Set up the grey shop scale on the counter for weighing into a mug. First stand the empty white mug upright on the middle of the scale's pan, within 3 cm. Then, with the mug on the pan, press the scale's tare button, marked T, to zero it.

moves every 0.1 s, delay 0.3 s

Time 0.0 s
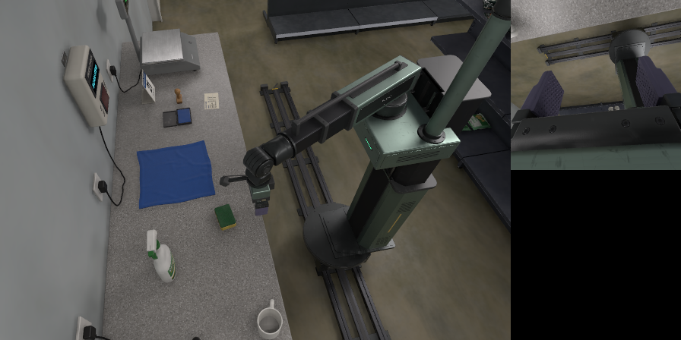C553 R503728394500600500480500598094e523679409

hold
R501500497500498501500
R503500492499496503500
R506500486499494505500
R507499482498491507500
R508499478497489508500
R509498475497488508500
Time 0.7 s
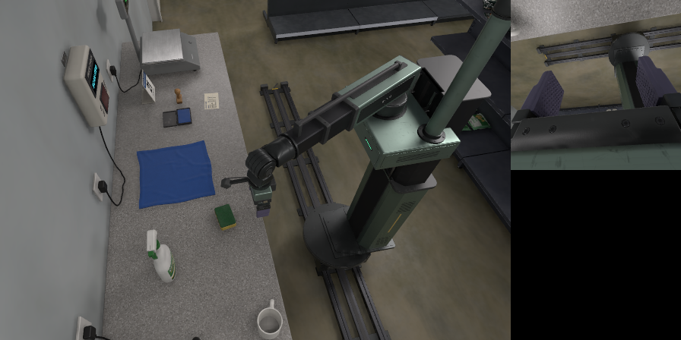C553 R504728392497600499476500597094e524679408

R510498474496488509500
R510497474495487509500
R511496474495487508500
R511495473495488508500
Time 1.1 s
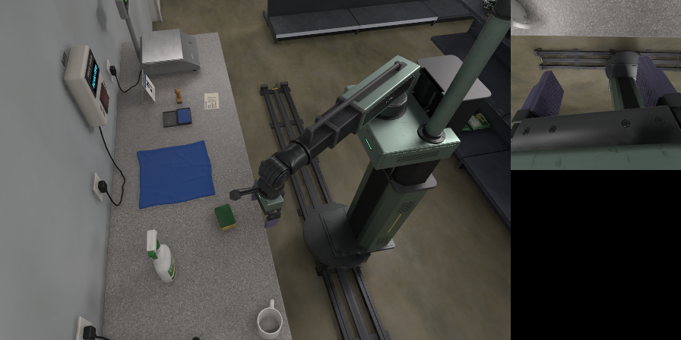C553 R508727381485599494460500592094e532679402

R510495473494487508500
R510494473494487508500
R511494473493487508500
R511493473493487507500
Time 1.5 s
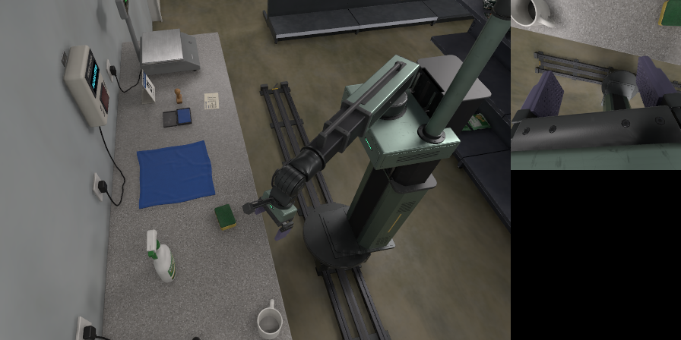C553 R513726369475595483443500582094e541679397

R511493473493488506500
R511492472492488506500
R511491472492487506500
R511491474492487506500
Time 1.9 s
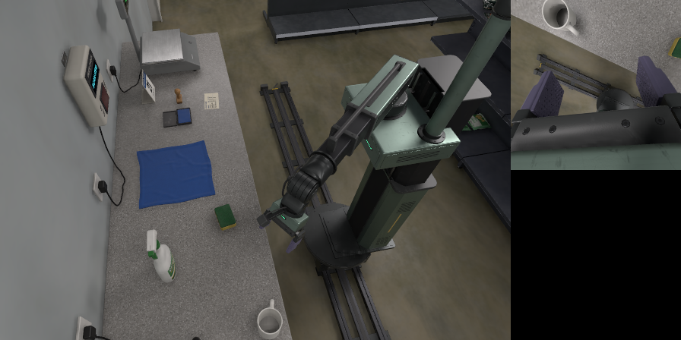C553 R517723357469590468428499569094e547679393

R510491477492489505500
R509492480493491503500
R506494485495493502500
R504496489496495502500
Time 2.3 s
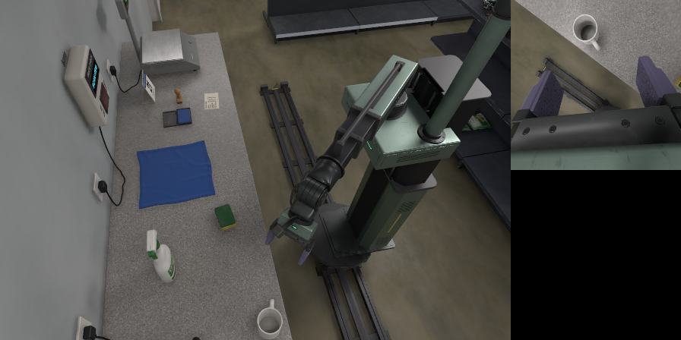C553 R522719345469582452416499554094e552679389

R503497494498497501500
R502499498499498500500
hold
hold
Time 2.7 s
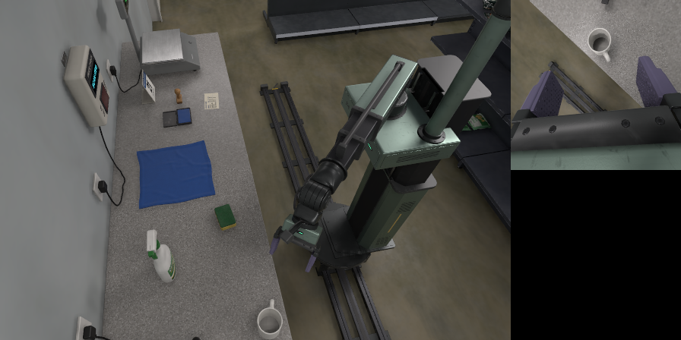C553 R525717339471577444411500546094e553679387

hold
R500502500
R500507500e500507500
R500511500e500511500
R500515500e500515500
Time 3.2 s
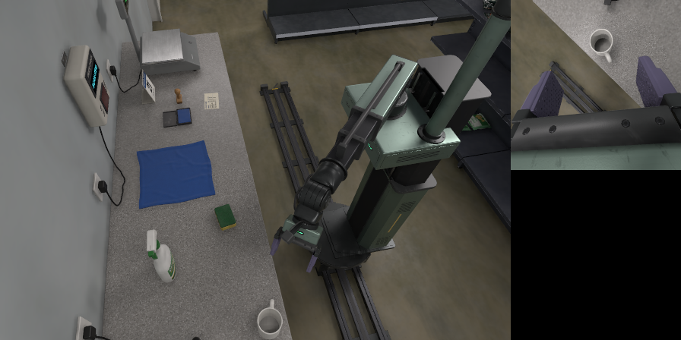C553 R525717339472577443410500545094e553679387

R500519500e500518499
R499523500e499521499
R499526500e499521498
R500528500e499521497
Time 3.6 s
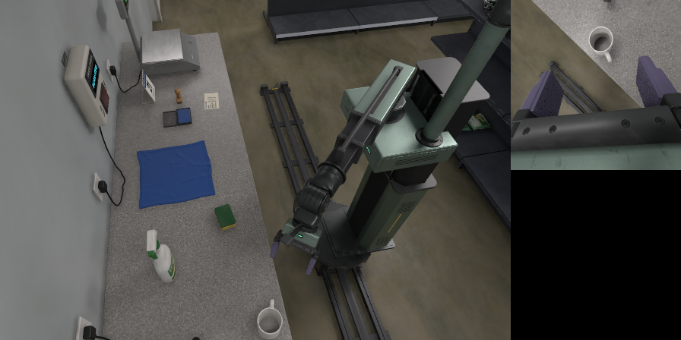C553 R525723339472577443411500545094e553684387

R501527500e500521498
R500525500e500521499
R500526500e500521499
R500526500e500521499
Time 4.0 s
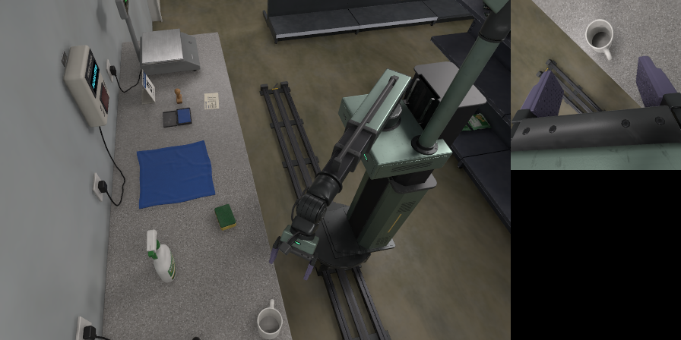C553 R525733339472578444411500545094e553694387

R500526500e500521500
R500525500e500521500
R500525500e500521500
R500526500e500521499
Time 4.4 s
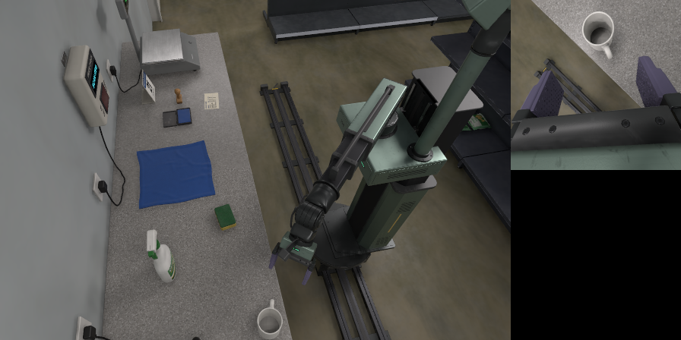C553 R525743339472578444411500545094e553704387

R500526500e500521499
R500525500e500521500
R500525500e500521500
R500527500e500521499
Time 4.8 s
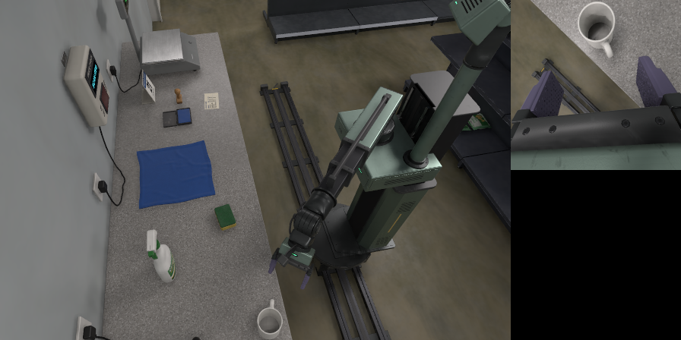C553 R525753339472578444411500545094e553714387

R500526500e500521499
R500525500e501521500
R500525500e500521500
R500526500e500521499
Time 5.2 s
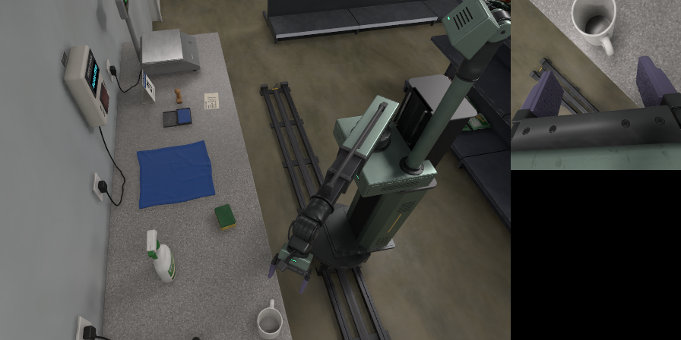C553 R525763339472578445411500545094e553724386

R500525500e500521500
R500526500e500521500
R500526500e500521500
R500525500e500521500
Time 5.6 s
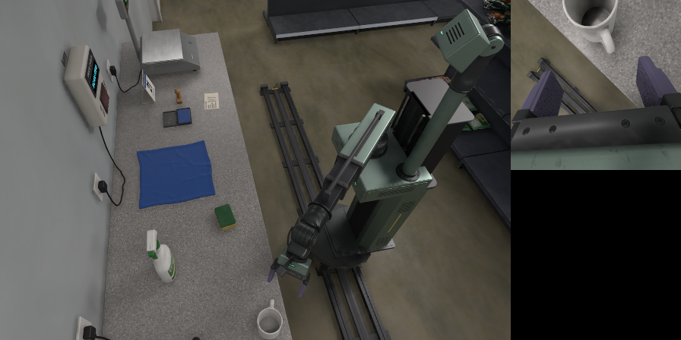C553 R525773339472578444411500545094e553734387

R500522500e501521502
R500517500e502519502
R500512500e501513502
R500506500e501506501
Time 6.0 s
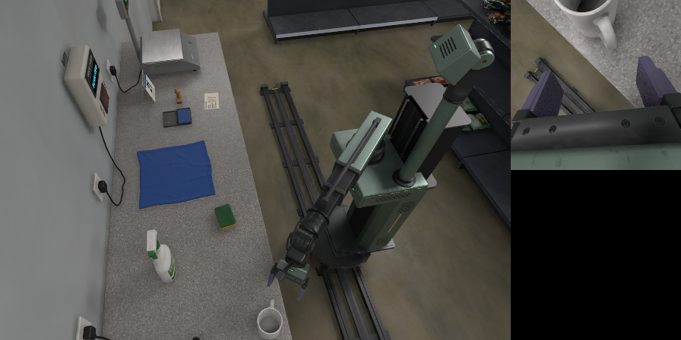C553 R525783339472578444411500545094e553744387

hold
hold
R495500491
R490500481
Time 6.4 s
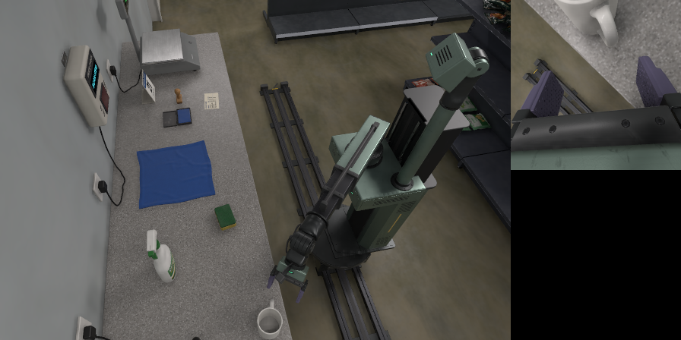C553 R525788339472577443411500545094e553750387

R486500473
R483500469
R482500467
R483500467
